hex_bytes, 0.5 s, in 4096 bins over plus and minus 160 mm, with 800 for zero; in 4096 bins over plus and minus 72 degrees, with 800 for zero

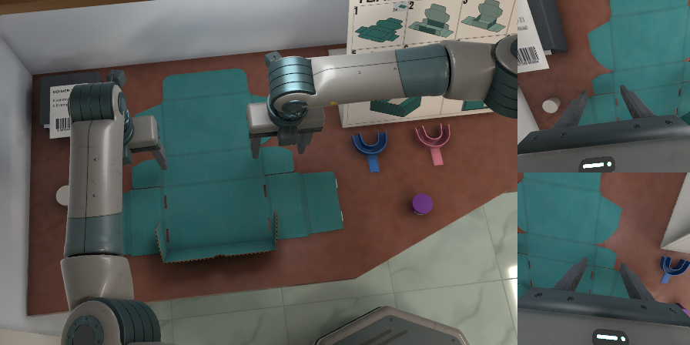R 40 1003 398, -5 100 -1, 99 5 13, 80. L -229 1004 364, 4 100 0, 99 -4 12, 80. Base. Camera 1072, 0 94 33, 100 0 0

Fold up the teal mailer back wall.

7ED8279A37ED80180F60B7EC8159A380080080060A800800800
